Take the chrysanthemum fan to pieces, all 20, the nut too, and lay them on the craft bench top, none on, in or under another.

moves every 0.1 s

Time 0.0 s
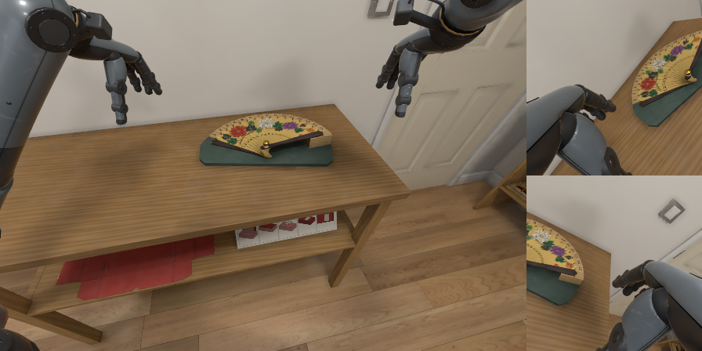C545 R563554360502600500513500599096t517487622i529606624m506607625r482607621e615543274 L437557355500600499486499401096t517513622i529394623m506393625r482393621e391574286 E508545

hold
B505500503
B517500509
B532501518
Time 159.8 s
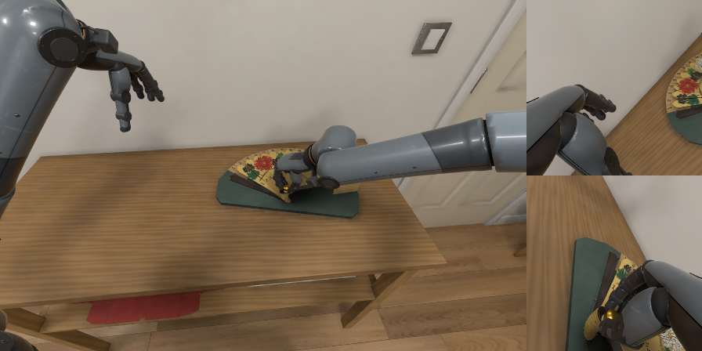C545 R516626362502600504418499557010t520534624i525562624m506559623r487540567e591532294 L437561355500600499486499401096t517513622i529394623m506393625r482393621e391576284 E508545

R500499500500479499500
R501500499499478499500
R501500499499475499500
R501500500500472499500
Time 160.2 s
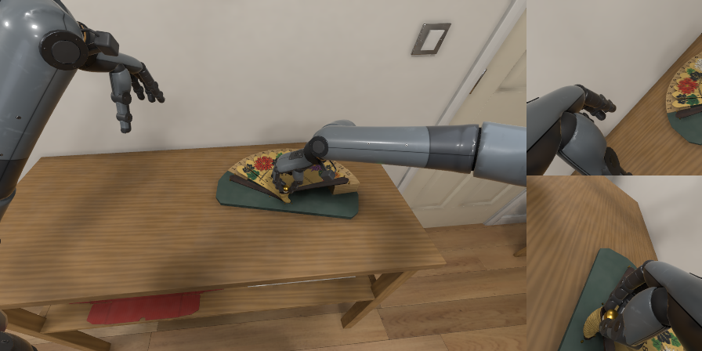C545 R516626361502600504403500526010t520534624i525562624m506559623r487540567e593543294 L437562355500600499486499401096t517513622i529394623m506393625r482393621e390576284 E508545

R500500500500470500500
R500500500500470499500
R500500501500470499500
R500499501500470499500e473511512
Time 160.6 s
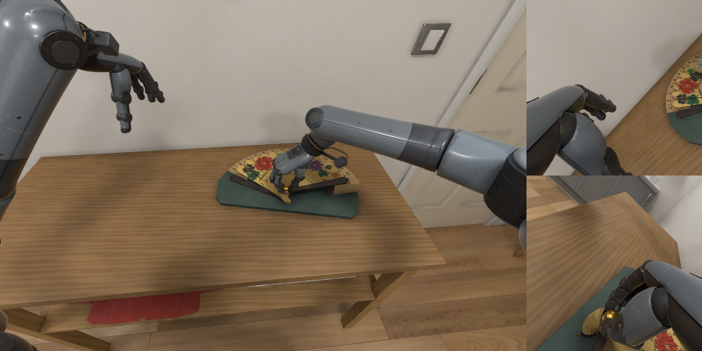C545 R517626361500600505402501481010t520534624i525562624m506559623r487540567e587554298 L437562355500600499486499401096t517513622i529394623m506393625r482393621e390576284 E508545

R500499500499471499500
R499499500500472498500
R499500500500477499500
R500500500500484499500
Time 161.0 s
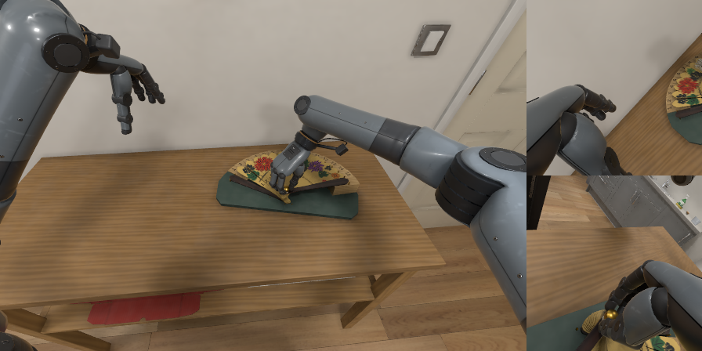C545 R517627361499600504416501446010t520534624i525562624m506560623r487540567e575558302 L437562355500600499486499401096t517513622i529394623m506393625r482393621e390577284 E508545

R500500500500492499500
R500499500
hold
hold
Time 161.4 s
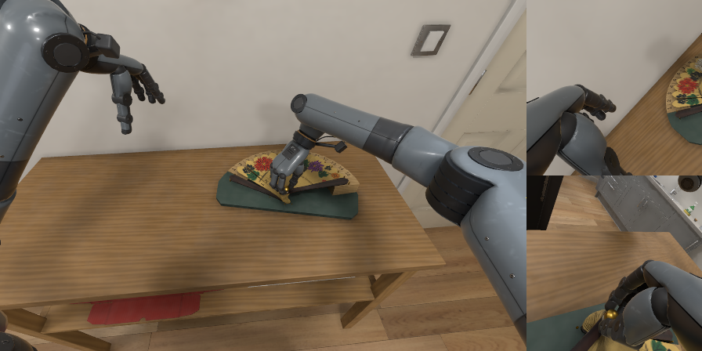C545 R517627362499600504418502443010t520534624i525562624m506560623r487540567e572558303 L437562355500600499486499401096t517513622i529394623m506393625r482393621e390577284 E508545

hold
hold
hold
hold
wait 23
